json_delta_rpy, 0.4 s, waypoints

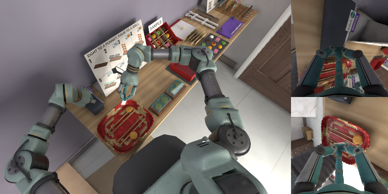R 505 -121 148, -18 52 -84, -14 -86 -50, 0, tips 0 -6 145, 4 3 145, -8 3 147. L 630 13 100, 23 -39 -89, 80 -45 40, 0, tips 0 5 147, 6 -2 146, -3 -4 147. Base. Camera 109 100 873, 38 -37 -85, -63 -77 5

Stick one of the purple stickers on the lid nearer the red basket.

{"right": {"position": {"x": -32.2, "y": -43.2, "z": 3.4}, "rotation": {"roll": -15.5, "pitch": 18.3, "yaw": -31.0}, "grip": 0.12, "thumb": {"thumb_x": 0.0, "thumb_y": 16.4, "thumb_z": -10.2}, "index": {"index_x": -18.7, "index_y": -11.9, "index_z": -15.3}, "middle": {"middle_x": 25.9, "middle_y": -13.2, "middle_z": -20.1}}, "left": {"position": {"x": 0.0, "y": 0.1, "z": -0.1}, "grip": 0.28, "thumb": {"thumb_x": 0.0, "thumb_y": -27.5, "thumb_z": -19.6}, "index": {"index_x": -31.0, "index_y": 16.2, "index_z": -28.4}, "middle": {"middle_x": 31.3, "middle_y": 20.3, "middle_z": -30.0}}, "base": {"forward": 0.1, "left": 0.0, "turn_left": 0.0}}
